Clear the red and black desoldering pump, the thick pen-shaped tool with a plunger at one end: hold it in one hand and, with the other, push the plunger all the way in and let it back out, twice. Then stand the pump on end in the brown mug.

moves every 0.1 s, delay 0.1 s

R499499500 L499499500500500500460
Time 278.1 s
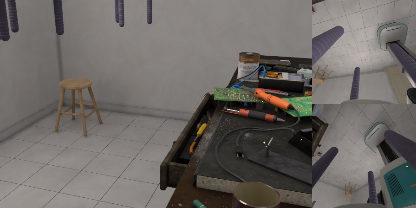C519 R430532440500600500468500405116e366471365 L476540551500600500468500405116e391450509

L505502497500500499460
L514506493500501498460
L526511487500502497460
L538516482500503497483
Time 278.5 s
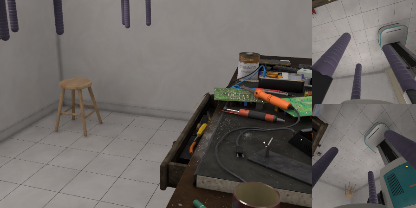C519 R430532440500600500468500405116e367471365 L481542549502600500467501406071e393451509

L546518480500504496500e533515497
L548520478500504495500e534517496
L549521477500504494500e534519497
R497499500 L549520477500504493500e534521498
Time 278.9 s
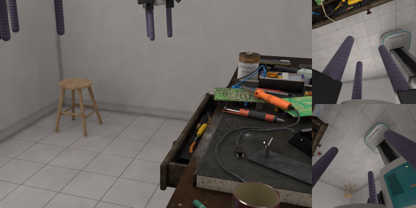C519 R430532440500600500468500405116e367471365 L502551540507600500461503408066e406457508

L549520477500504494500e534523498
L550520477500504494500e535526499
L550521477500504494500e535529499
L550521478500504493500e534532499
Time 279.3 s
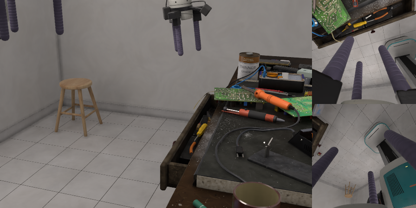C519 R430532440500600500468500405116e366471365 L524561530514599499456506410066e421467508

L550520477500504493500e533534501
L550519477500504494500e534539502
L548520478500504494500e533542503
L545522480499504494500e531545505
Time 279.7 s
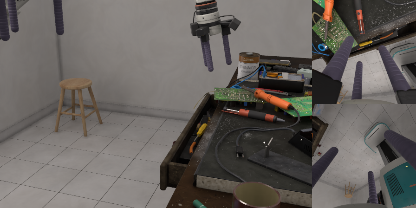C519 R430532440500600500468500405116e366471365 L544569521521598499452509413066e436481508

L540522482499503495500
L533524486500502496500
L527525490
L520522493
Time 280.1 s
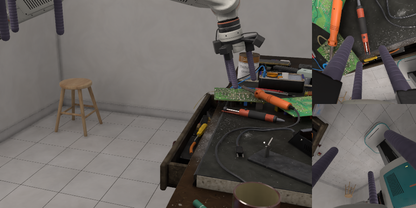C519 R430532440500600500468500405116e366471365 L563581512526597497448511415066e448501511

L512516496500500498500
L505507498
hold
hold
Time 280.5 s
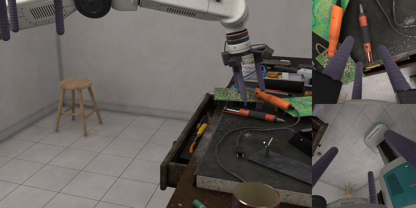C519 R430532440500600500468500405116e366471365 L569588511527596497449512415066e453514514

hold
hold
hold
L497499500
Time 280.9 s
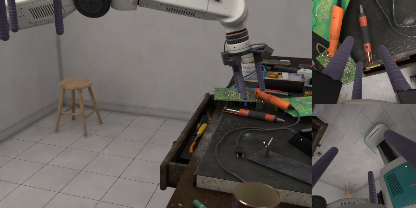C519 R430532440500600500468500405116e366471365 L569587511527596497449512415066e453513514

L496498499
L496497499
hold
hold
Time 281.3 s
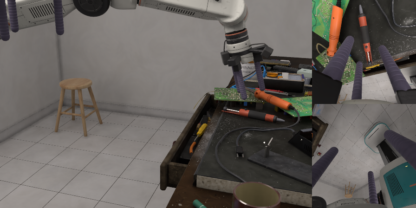C519 R430532440500600500468500405116e366471365 L568587510528596497449512415066e452513513

hold
L497511498500501500484
L497523496
L498530496
L498529498
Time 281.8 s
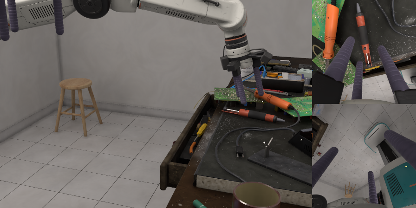C519 R430532440500600500468500405116e366471365 L568592510527596497448512416053e453515513

L498523499
L497516500
L497507500
hold
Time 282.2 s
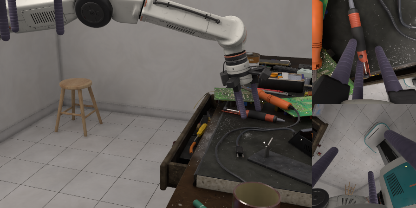C519 R430532440500600500468500405116e366471365 L569603509527596497448512416050e454520512

hold
hold
L498500500500500500460
L499501501500500500460
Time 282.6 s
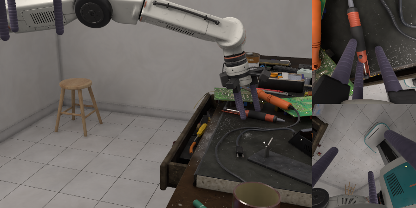C519 R430532440500600500468500405116e366471365 L568604509527596497448512416050e454520512

L499501501500500500460
L498499501500500500466
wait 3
L498499500
hold
hold
L497499500
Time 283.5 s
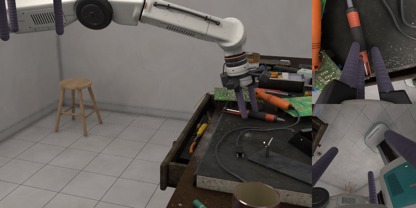C519 R430532440500600500468500405116e366471365 L569604509527596497448512416033e454522513

hold
hold
L494499498500494500500
L491498496500487500500
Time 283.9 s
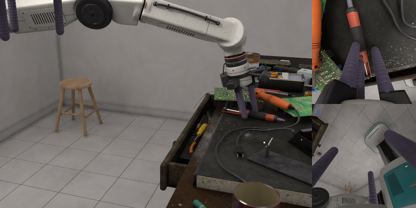C519 R430532440500600500468500405116e366471365 L569604509527596497448512416033e454521513

L487498493500481500500
L485497491500477500500
L485497490500475500500e492501475
L485497491501474500500e494505477
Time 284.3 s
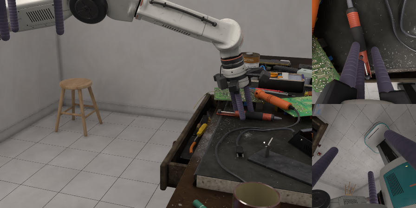C519 R430532440500600500468500405116e366471365 L565604507527596504473512404033e451516505

L484499491501474501500e496508483
L485499492500474501500e496510487
L485500492500473501500
L485500492500473501500
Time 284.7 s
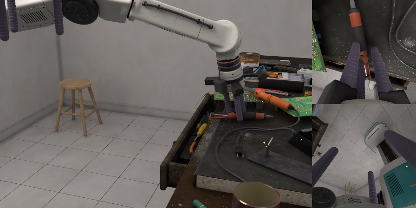C519 R430532440500600500468500405116e366471365 L559603503524596515513512402031e448516495

L486501492500473501500
L486501492499474501500
L486502493499475501500
L486502495499476501500
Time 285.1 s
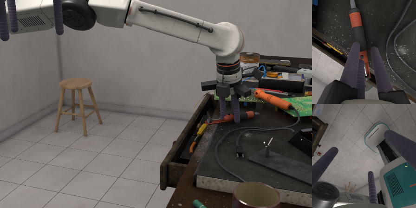C519 R430532440500600500468500405116e366471365 L554603499517596523547512413031e447519491

L488502496499481501500
L491502498499488501500
L494502499499494501500
hold
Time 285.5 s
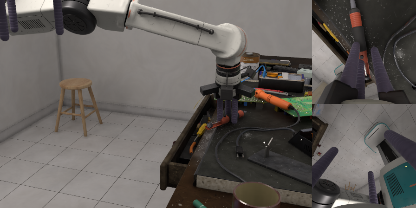C519 R430532440500600500468500405116e366471365 L550603497510596527572511431031e447522491

hold
L497501500499500502527
L498501500
hold
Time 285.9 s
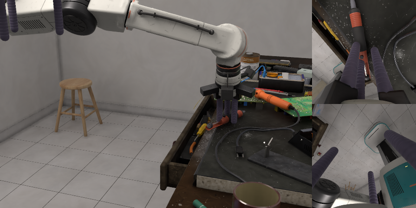C519 R430532440500600500468500405116e366471365 L550603497509596527574512434031e448523492

hold
L498500498
hold
hold
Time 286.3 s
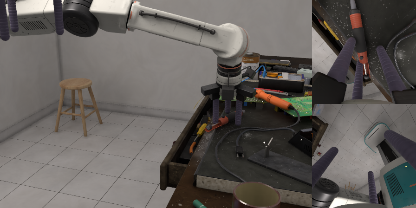C519 R430532440500600500468500405116e366471365 L550603497508596527574512434057e448524493

hold
hold
L501499502497500499500
L504499505493500499500
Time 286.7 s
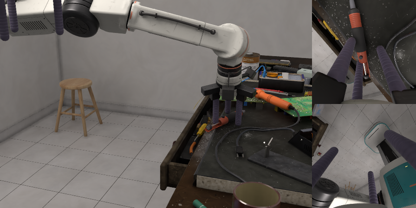C519 R430532440500600500468500405116e366471365 L550603497508596526574512434058e448524493

L507500509490501499500
L509500512488501499500
L509501512487501499500
L508502511488501499500
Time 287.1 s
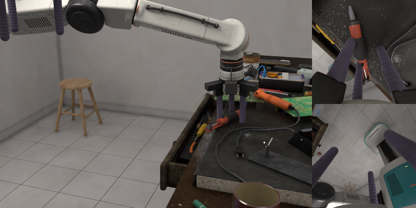C519 R430532440500600500468500405116e366471365 L554604500509599511574501432058e451522499

L506503507491501498500
L503502504494501499500
L500500501
hold
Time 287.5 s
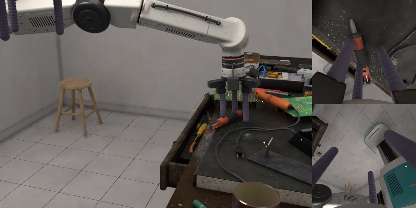C519 R430532440500600500468500405116e366471365 L557605503510600499573492432058e453523508

L498500501500500499500
hold
hold
L497500501500500500460
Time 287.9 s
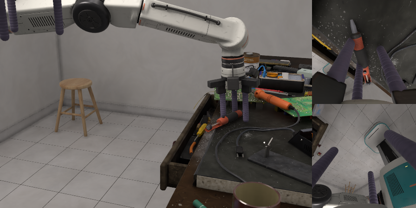C519 R430532440500600500468500405116e366471365 L557605503510599499573491432058e453523508

L497500502500500500460
L497500502500500500460
L498500500500500499460
L497500500500500499490
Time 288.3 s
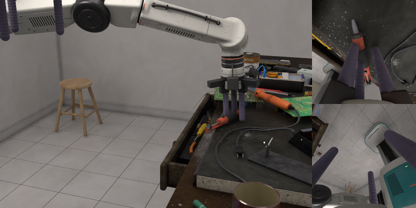C519 R430532440500600500468500405116e366471365 L557605504510599499573492432036e453523508

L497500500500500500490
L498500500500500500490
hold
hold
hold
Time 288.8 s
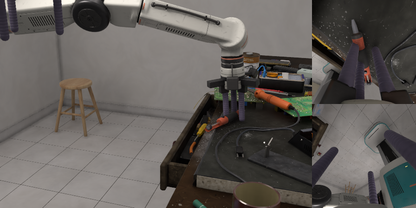C519 R430532440500600500468500405116e366471365 L557605504510599498573491432036e453522508

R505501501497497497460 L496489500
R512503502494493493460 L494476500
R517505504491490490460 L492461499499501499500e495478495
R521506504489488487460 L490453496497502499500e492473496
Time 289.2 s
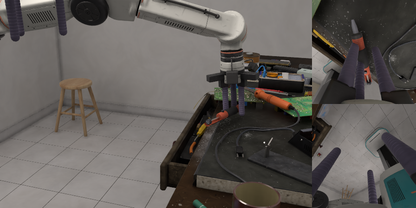C519 R434533440507600494475496403091e367470367 L556599504511599498573491432037e452518506

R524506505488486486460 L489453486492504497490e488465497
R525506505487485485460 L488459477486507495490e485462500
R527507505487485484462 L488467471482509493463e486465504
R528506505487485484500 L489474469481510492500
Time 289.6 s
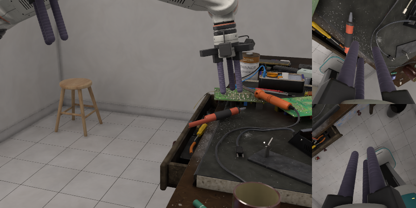C519 R444536442527594481491483402025e369466375 L553582498515598485567479429037e445500504

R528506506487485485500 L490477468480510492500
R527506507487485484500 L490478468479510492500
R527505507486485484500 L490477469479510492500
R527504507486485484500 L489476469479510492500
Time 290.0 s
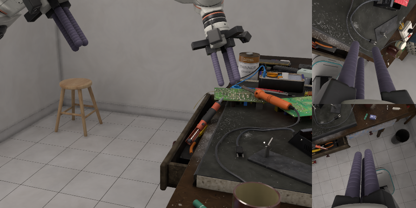C519 R458539445556578472508461408010e372463383 L548570482523584451550447432028e440486509

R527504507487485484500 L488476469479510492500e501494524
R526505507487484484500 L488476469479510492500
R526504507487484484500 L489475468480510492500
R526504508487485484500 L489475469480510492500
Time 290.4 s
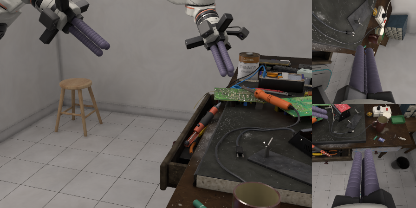C519 R469541448575559472516442420010e374462390 L544561470523565427535425444008e438481520

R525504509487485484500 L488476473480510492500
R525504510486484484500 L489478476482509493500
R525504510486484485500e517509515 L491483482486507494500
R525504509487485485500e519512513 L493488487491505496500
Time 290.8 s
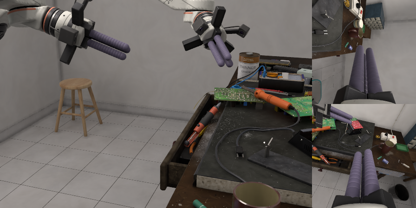C519 R483544453593532483516421441010e378462399 L539550457516536408517407466008e440483531

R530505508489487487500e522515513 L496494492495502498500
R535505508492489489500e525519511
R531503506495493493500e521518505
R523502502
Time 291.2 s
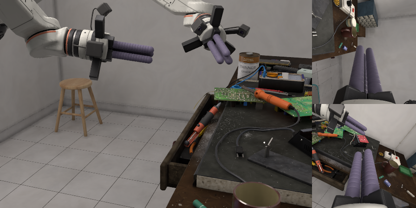C519 R495546457599515496511411455010e387468405 L538548454515530406514405472008e442485534

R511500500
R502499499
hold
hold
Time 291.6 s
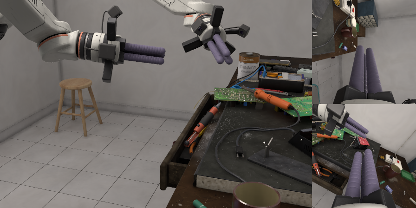C519 R502547457599512498510410457010e391471406 L538548455515530406514405472008e441485534

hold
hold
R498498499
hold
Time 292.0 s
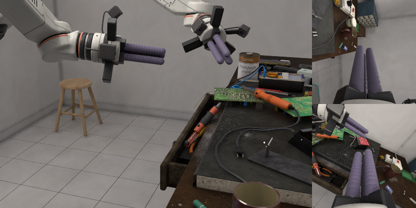C519 R502547457599512498510410457010e391471406 L538548455515530406514405472008e442485534

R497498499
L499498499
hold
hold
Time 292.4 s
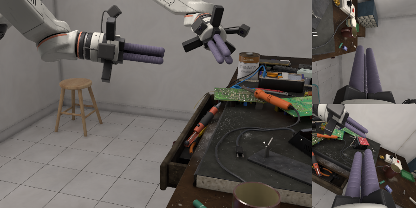C519 R502546457599512498510410457010e390471406 L538548455515530406514405472008e442485534

hold
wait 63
L498500501501500500540
L498505507504498500540e498497493
L497511514509495500540
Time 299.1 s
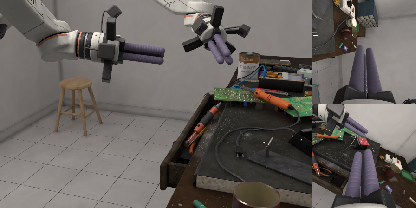C519 R502546457599512498510410457010e390471406 L538549455515531406514405471009e442485534

L497517522514491500540
L497522530519489500520
L496526535521488500500
L497527537522487501500e483485466
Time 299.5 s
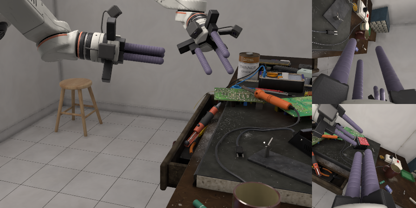C519 R502546457599512498510410457010e390471406 L538555463524545414517411458052e436477529

L497527538523486501500
L497526537523486500500
L496526538523486500500
L496526540523487501500e490507452
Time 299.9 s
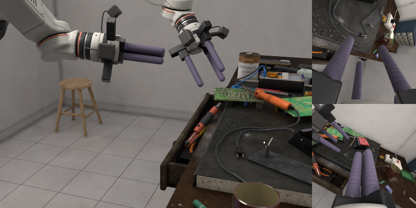C519 R502546457599512498510410457010e390471406 L537567480538569439528428436066e427470514

L495525540523487501500e493514449
L495525539523486500500e494517454
L495525539523486500500e497520461
L495525539522487500500e501524464
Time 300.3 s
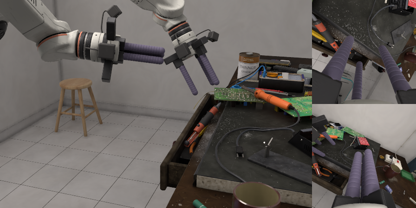C519 R502546457599512498510410457010e390471406 L536580500547585479545456422066e423473496

L496528537519488500500e507526474
L498531533516491500500e513526485
L500529523510495500500e515520496
L500521512e514512505
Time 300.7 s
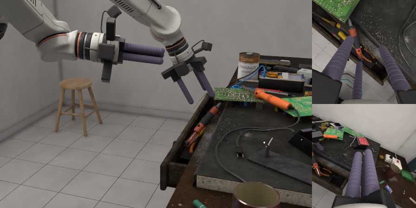C519 R502546457599513498510410457010e390471406 L535592516548587511558478422066e425482486

L499511505501499500500e509507504
Le505506500
hold
hold
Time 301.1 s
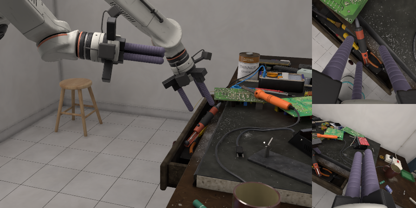C519 R502546457599512498510410457010e390471406 L535598520548587515560480422066e428484488

L503507501499501499480
L508515504498502499500
L510520505499502499500
L511521504499501499500
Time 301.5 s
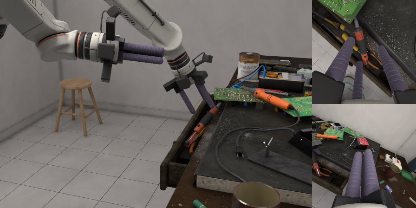C519 R502546457599512498510410457010e390471406 L537602520548587513558479422050e431485492

L509518502499501499500
L507512501
L504508501
L503506501
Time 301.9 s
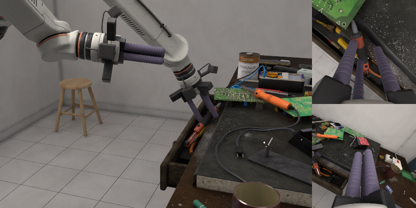C519 R502546457599513498511410457010e390471406 L542610522549586511557478421046e437490496

L501503500
hold
hold
L498500500500500500460
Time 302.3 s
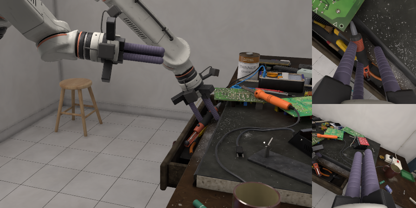C519 R502546457599512498510410457010e390471406 L543612522549586511557478421046e439492497

L498500501500500500460
L498500501500500500460
L498500501501500500460
L499499500501500500490
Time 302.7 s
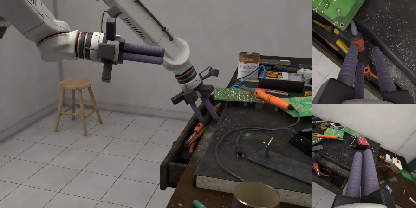C519 R502546457599512498510410457010e390471406 L543613522549586511557477421038e439492497

L499499500500500500490
L499499500500500499490
hold
hold
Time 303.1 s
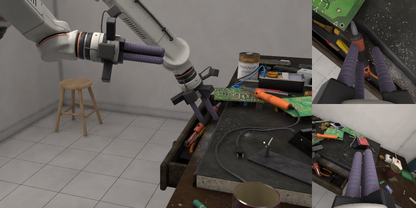C519 R502546457599512498510410457010e390471406 L543613522550586511557477421037e439492497

hold
L497491494
L496481488
R498499498503498500500 L498467484
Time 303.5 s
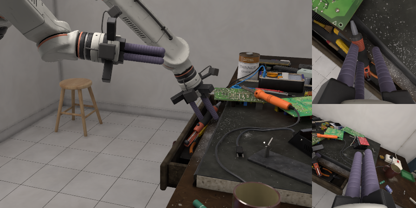C519 R502547457599513498511410457010e390471406 L542611521550586511557477421037e438491497

R497500497506496501500 L501457481
R497502496508495501500 L502452475495502500500
R497503497510493501500 L501452470490504500500
R497504498513491502500 L500457466484507500500e492472530
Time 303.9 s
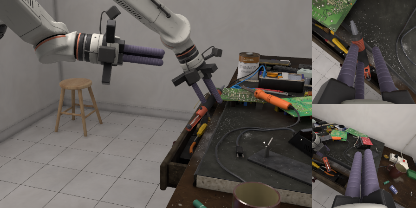C519 R502547456599514505514415449010e391472399 L543592511550586506555473421037e430484491

R497504497515490502500 L498461462479509500500e496472545
R497504497515490502500 L497462459477510499500
R496504497515490502500 L497461458476511499500
R496503496515490502500 L496461459476511499500
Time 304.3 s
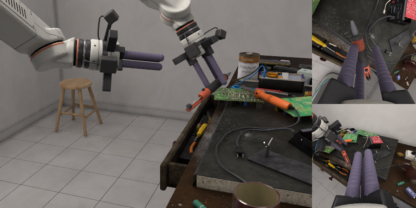C519 R501549455597514520524427436010e391480381 L543577496550584479547453425037e426471507

R496503496515490501500e498540454 L496461460476510499500
R497503497515489501500 L496463462478509499500
R501503498514490501500 L497466466480509499500
R509502503511492501500 L497473475484507499500e509509526
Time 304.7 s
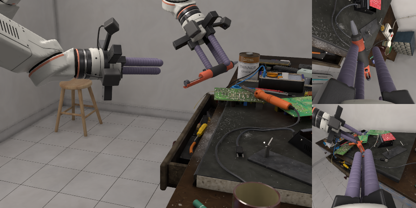C519 R500551454592509539537446425010e389496363 L541559477545569443535428441037e427468529

R516501509507495501500 L498481485489504499500
R515500509503497500500 L499490492494502499500
R509498508
R503498504 L498498499499501500500
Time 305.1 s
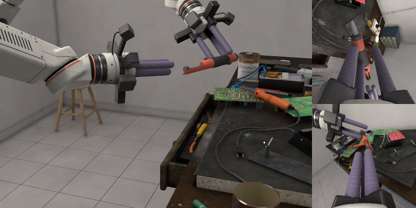C519 R506552457589507545543453423010e392506359 L541553471542560432531420449037e428469537

R500498501501500500500 L497498499
hold
hold
R506499502501500500500
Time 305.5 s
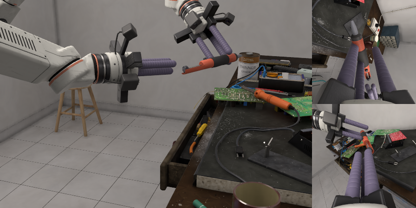C519 R507552458589506545543453423010e393506360 L541553471541560431531420449037e429470538

R513500506
R518499511501500500500
R520498514
R521498514e515509517
